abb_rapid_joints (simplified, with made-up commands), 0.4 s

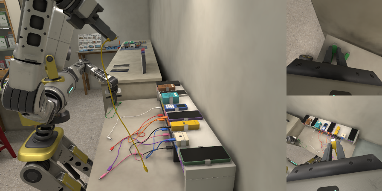R joints 152 59 -81 68 114 -113 -3, 352 -363 556, 60 38 -71, 53 -84 0, 15. L joints 114 87 -134 131 60 -98 144, 278 438 17, -6 49 -87, 99 12 0, 15. Torso joints 329. Base. Camera 393 -988 610, 7 93 -37, 99 -10 -6
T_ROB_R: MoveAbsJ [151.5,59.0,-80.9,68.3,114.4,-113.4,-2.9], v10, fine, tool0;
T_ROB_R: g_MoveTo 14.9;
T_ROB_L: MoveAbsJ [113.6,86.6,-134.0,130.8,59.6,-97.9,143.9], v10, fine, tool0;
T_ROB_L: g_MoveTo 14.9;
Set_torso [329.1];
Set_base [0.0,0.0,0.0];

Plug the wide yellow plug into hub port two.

T_ROB_R: g_MoveTo 0.0;
T_ROB_L: g_MoveTo 0.0;
